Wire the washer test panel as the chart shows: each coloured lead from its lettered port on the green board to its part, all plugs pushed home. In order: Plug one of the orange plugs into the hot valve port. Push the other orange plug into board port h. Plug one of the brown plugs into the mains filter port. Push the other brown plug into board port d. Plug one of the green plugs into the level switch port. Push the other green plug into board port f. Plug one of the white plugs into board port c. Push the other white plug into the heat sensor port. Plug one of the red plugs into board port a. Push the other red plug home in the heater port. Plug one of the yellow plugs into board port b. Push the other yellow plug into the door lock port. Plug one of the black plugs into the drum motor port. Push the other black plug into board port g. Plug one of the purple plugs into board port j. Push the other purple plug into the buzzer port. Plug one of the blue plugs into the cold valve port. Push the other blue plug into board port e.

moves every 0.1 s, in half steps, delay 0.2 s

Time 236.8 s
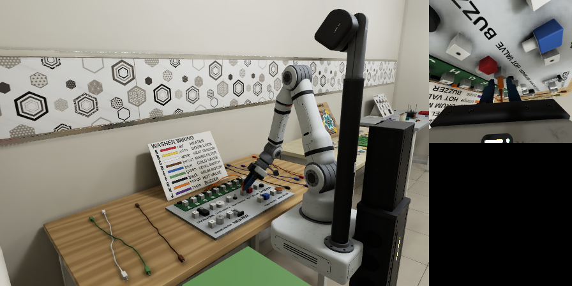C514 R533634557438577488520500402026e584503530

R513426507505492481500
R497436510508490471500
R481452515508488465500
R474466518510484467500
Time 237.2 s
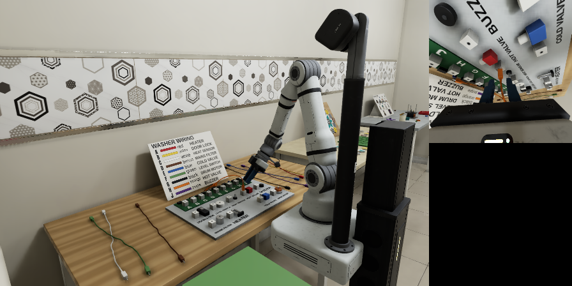C514 R535621558449585488524501403026e590497515

R466482524509480470500
R461492528509478470500
R457498529512478470500
R455500530513476472500
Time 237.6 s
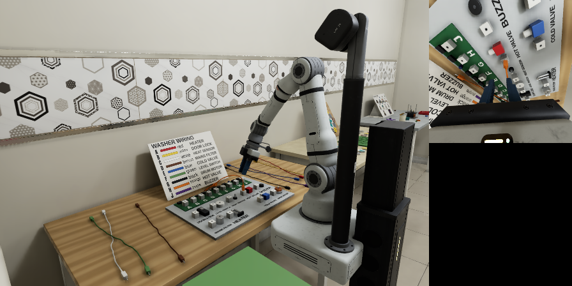C514 R528616563472595489537500407026e585498514

R455500530513476474500
R458500531514476476500
R458502531517476476500
R457502529517474476500
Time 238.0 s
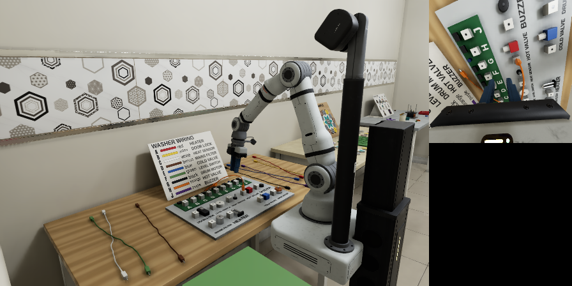C514 R520616569490599494551500414026e575501519

R455500530518474478500
R455498533521476478500
R456498532521476478500
R457502529521476478500
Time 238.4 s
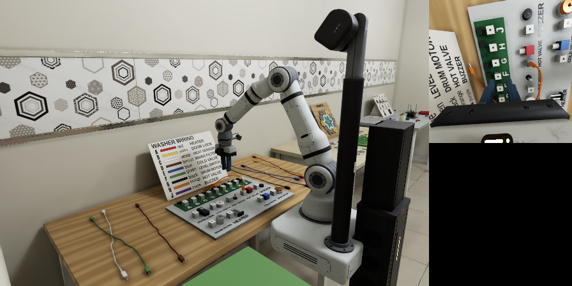C514 R511616575507600507566501425026e564506522

R458506528522476480500
R461512525524476481500
R469524522525476483500
R475536520525478483500
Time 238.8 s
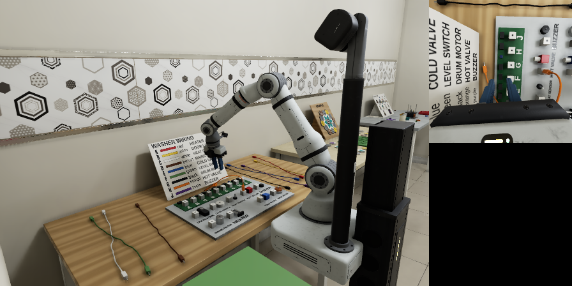C514 R501617582520594527579500439026e554512523

R480546513528478483500
R482552509529478485500
R485554510529480485500
R487550510527482486500
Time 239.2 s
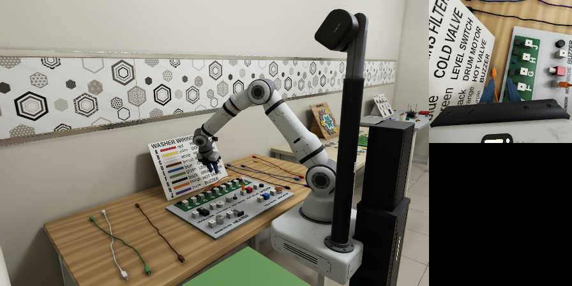C514 R496625585525584547588501453026e544518523

R492532506518488494500
R498512501507494499500
hold
hold
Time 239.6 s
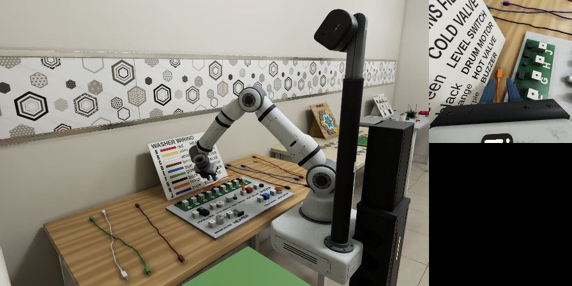C514 R494632587525576560592501460026e538523522

R507516515499502498500
R514530530502504499500
R514538534
R511536530500502500500
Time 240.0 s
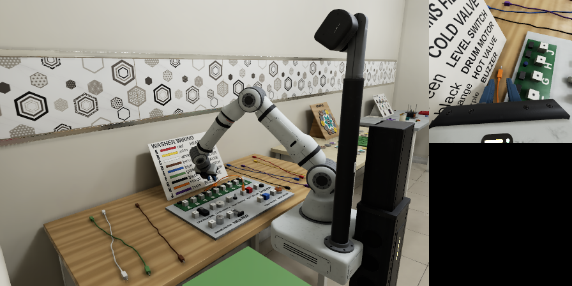C514 R495635590526576560591500460026e537525525

R509530524
R509528521
R507520512
R504512505
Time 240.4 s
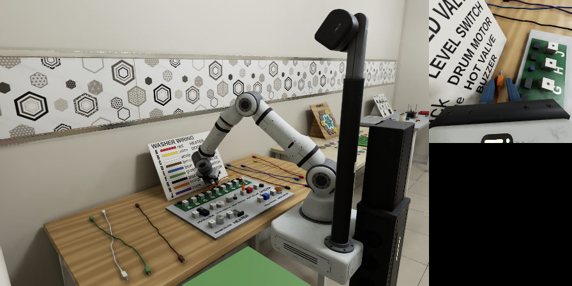C514 R497642595527576560591500459026e535529529

R501506502
hold
hold
R501506502500502500474
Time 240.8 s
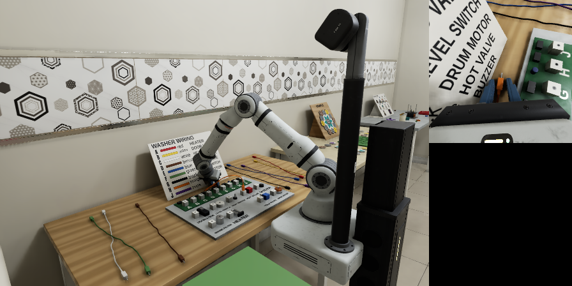C514 R498643596526576560591501459026e535530530

hold
hold
hold
hold
hold
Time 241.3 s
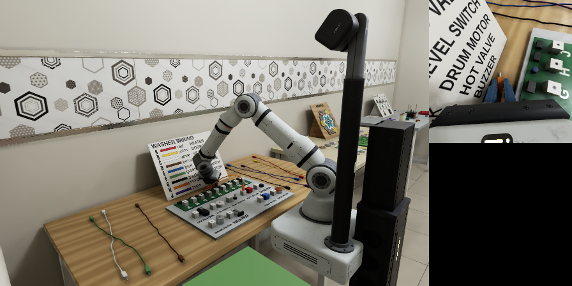C514 R498643596527575560591501458012e535530530

hold
hold
R504480499490498503500
R507456499481498508500
R512444499472498512500
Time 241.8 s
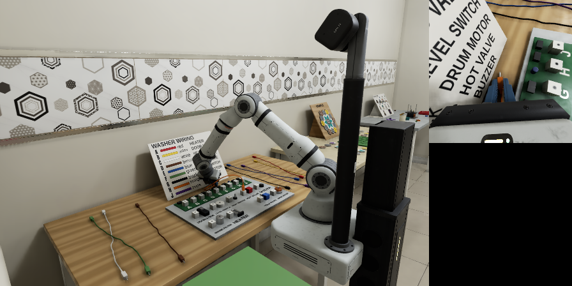C514 R498643596526577558591501458012e536528530

R515452496467498513500
R515460496466498514500
R515464496464498516500
R515464496464498516500
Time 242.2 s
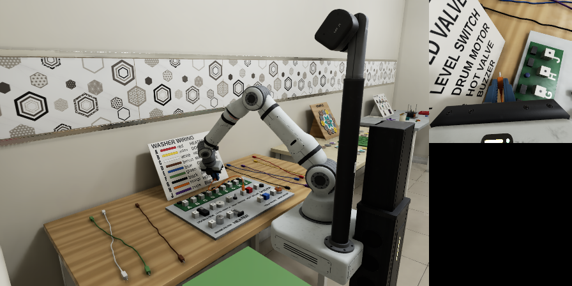C514 R501633595518590540592500460012e547519530

R516462498464496516500
R518462496464496516500
R518462496466498514500
R515464496464498513500
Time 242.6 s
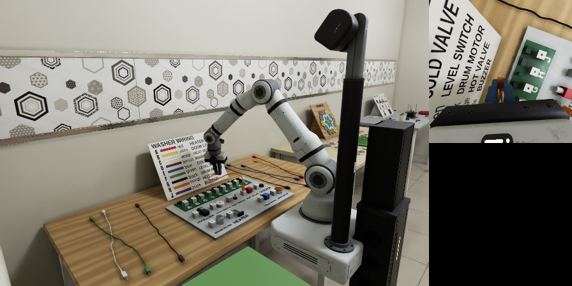C514 R504626595508598519592501462012e556515533

R516468495463498514500
R522474495463496514500
R526480495466496514500
R531488491464498513500
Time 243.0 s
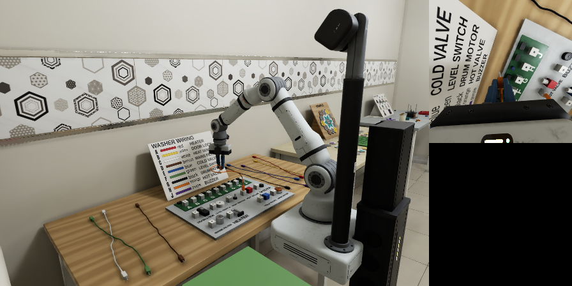C514 R507619594497600494593500463012e562514538

R535494490464498513500
R538500490463498514500
R538500490464498513500
R537502491464498513500
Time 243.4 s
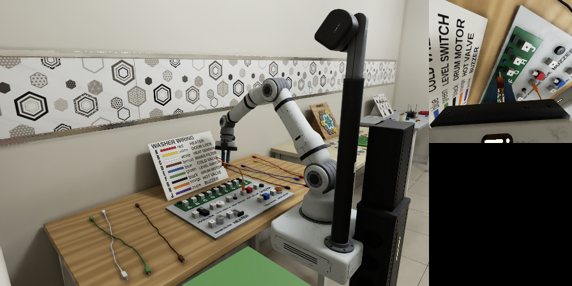C514 R514617592488594469594500465012e566517544

R534504491463496511500
R532514492462496513500
R528524493464498513500
R523540494467500510500
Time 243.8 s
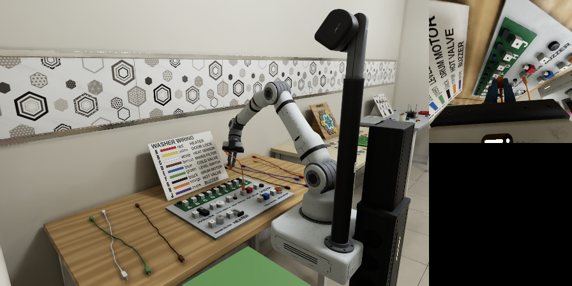C514 R522618590480579442594500467012e569522554

R518550494473498508500
R509542495484498505500
R503526498
R502510499
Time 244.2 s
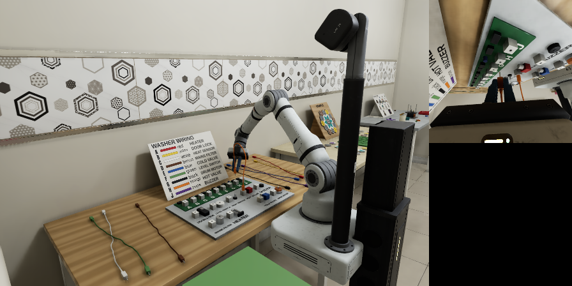C514 R525627589476565428595500468012e569532563

R500504500
hold
hold
hold
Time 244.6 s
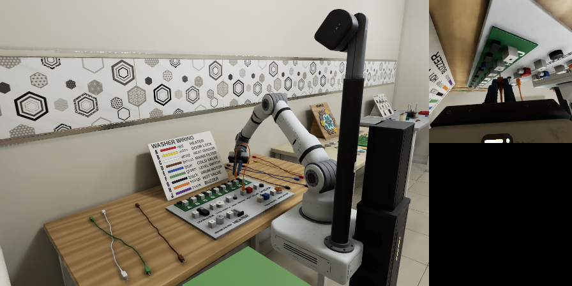C514 R526629589476565428595500468012e569533564

hold
hold
hold
R500502500
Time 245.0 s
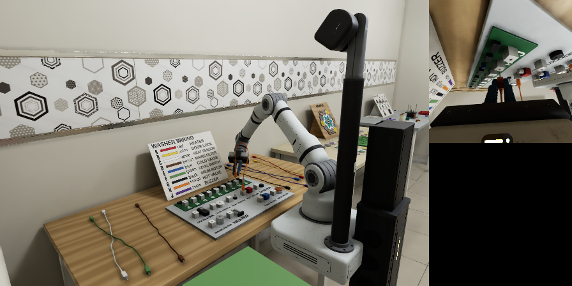C514 R525629589476566428595500468012e569533564

R500506500
R502508499
R502508499
R500510500
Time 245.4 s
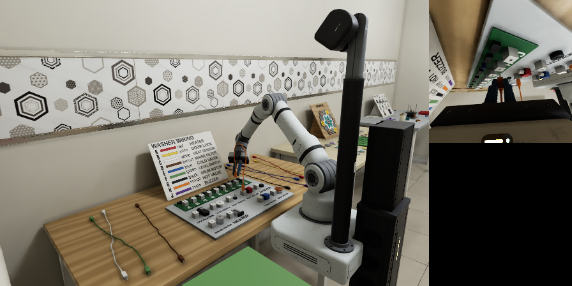C514 R525630589476566428595500468012e569533564

R500512500
R500512500
R500510500
R500510500
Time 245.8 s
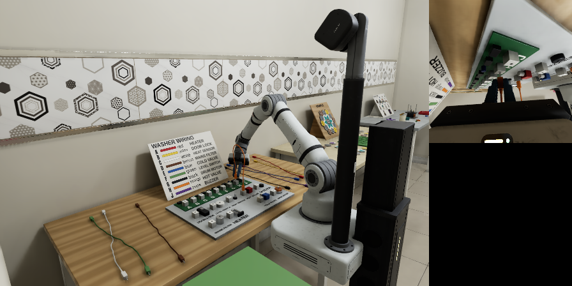C514 R525632589476565428595500468012e569535565

R501512502
R501512502
R500514500
R500518500
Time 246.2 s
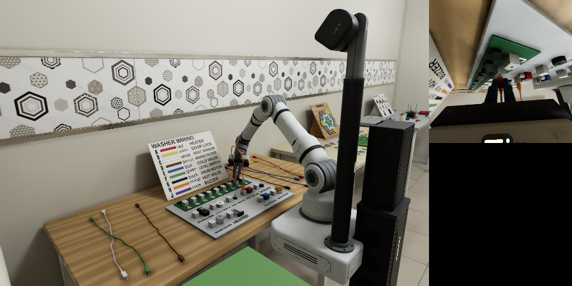C514 R525633589476565428595500468012e568536566

R500518500
hold
hold
hold
